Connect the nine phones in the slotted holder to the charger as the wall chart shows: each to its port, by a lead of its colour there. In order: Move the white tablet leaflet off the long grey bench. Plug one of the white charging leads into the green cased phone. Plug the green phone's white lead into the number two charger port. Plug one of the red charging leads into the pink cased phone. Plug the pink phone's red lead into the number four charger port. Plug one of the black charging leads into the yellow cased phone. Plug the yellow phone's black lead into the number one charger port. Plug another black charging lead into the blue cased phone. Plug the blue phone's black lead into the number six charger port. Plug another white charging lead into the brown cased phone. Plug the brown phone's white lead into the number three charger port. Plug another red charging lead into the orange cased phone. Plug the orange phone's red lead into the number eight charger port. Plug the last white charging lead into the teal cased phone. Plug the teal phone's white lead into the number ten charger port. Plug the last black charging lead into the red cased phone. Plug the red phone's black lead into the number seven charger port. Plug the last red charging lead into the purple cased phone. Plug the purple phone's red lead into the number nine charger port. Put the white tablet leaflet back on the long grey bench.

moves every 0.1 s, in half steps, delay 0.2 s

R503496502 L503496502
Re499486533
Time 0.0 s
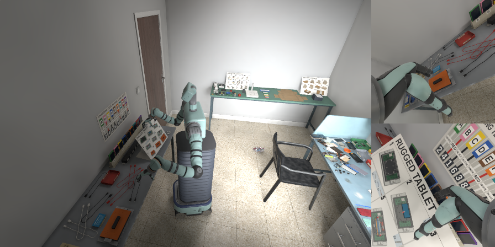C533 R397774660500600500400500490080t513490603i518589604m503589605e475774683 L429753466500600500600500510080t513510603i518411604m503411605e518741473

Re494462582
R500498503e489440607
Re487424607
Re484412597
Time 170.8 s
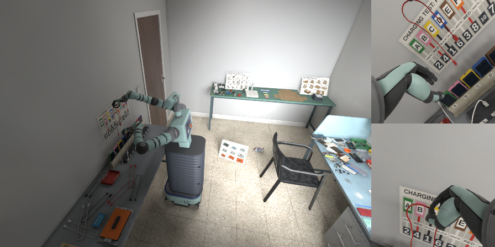C533 R330704638463577447408476530000t515532590i516543591m506537554e415716696 L359755599467594508592534480028t513481605i518440605m504440605e416727519

hold
hold
hold
hold
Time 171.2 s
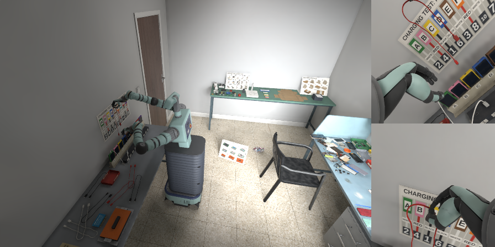C533 R329704638464577447407477530000t515532590i516543591m506537554e415716696 L358755599467594508592534480028t513481605i518440605m504440605e416727519

hold
hold
R503496502
hold
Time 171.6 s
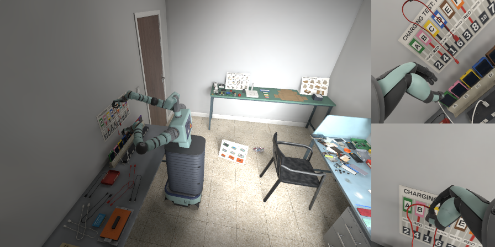C533 R329704638464577447407477530000t515532590i516543591m506537554e415716696 L358755599467594508592534480028t513481605i518440605m504440605e416727519

hold
hold
hold
hold
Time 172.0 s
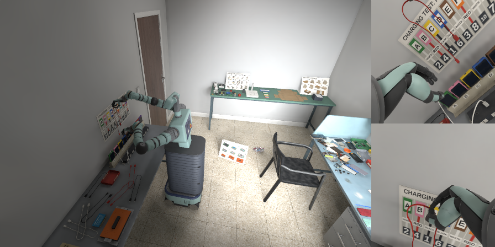C533 R329704638464577447407477530000t515532590i516543591m506537554e415716696 L358755599467594508592534480028t513481605i518440605m504440605e416727519

hold
hold
hold
hold
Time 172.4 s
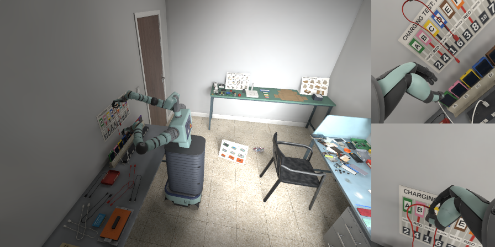C533 R329704638464577447407477530000t515532590i516543591m506537554e415716696 L358755599467594508592534480028t513481605i518440605m504440605e416727519

Le500490503
Le505474504
Le506468505
Le508468503
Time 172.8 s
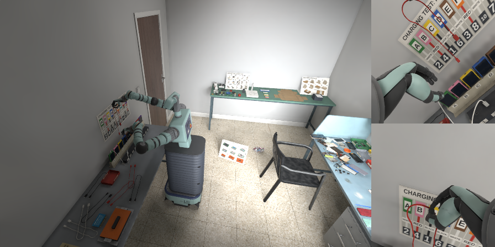C533 R329704638464577447407477530000t515532590i516543591m506537554e415716696 L358755599467594508592534480028t513481605i518440605m504440605e416724519

Le508470503
Le508466506
hold
Le502486504
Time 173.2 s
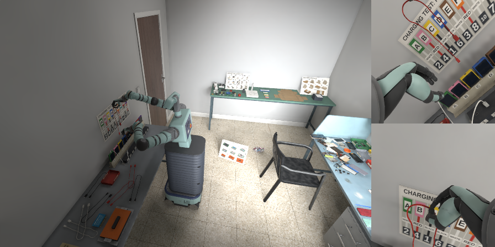C533 R329704638464577447407477530000t515532590i516543591m506537554e415716696 L358755599467594508592534480028t513481605i518440605m504440605e419716520

hold
hold
hold
L499500517490498500500
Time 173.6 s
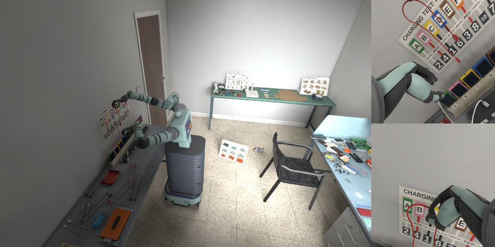C533 R329704638464577447407477530000t515532590i516543591m506537554e415716696 L358755599467594508592534480028t513481605i518440605m504440605e419714520

L494502536481496498500
L487506561470496496500
L485510580458494495500
L485508590452492493500
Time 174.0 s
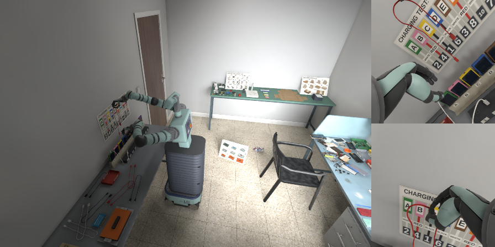C533 R329704638463577447407476530000t515532590i516543591m506537554e415716696 L356756605468595495593530477028t513481605i518440605m504440605e409713530

L488504592449492493500
L492502591447492493500
L492502588447492493500
L485504583448492495500
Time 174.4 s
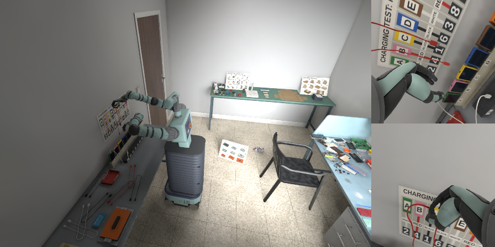C533 R329704638464577447407477530000t515532590i516543591m506537554e415716696 L353758624476587457596515475028t513481605i518440605m504440605e395707564

L479506575450492496500
L464512561449494500500
R503498500 L451518545449496503500
L437524524453500508500
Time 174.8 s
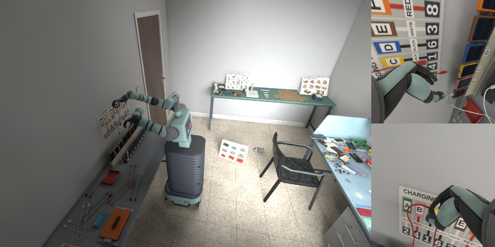C533 R329704638464577447407477530000t515532590i516543591m506537554e415716696 L347760639482564425598502478028t513481605i518440605m504440605e395709597

L432528505457502509500
L445522495465502508500
L464514494477502507500
L482506496
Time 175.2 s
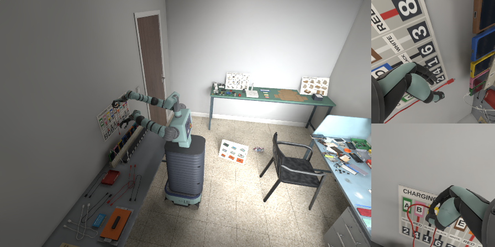C533 R329704638464577447407477530000t515532590i516543591m506537554e415716696 L334764642481536409598499479028t513481605i518440605m504440605e396726613

L497500498498502503500
L501498496499502502500
hold
L502498497
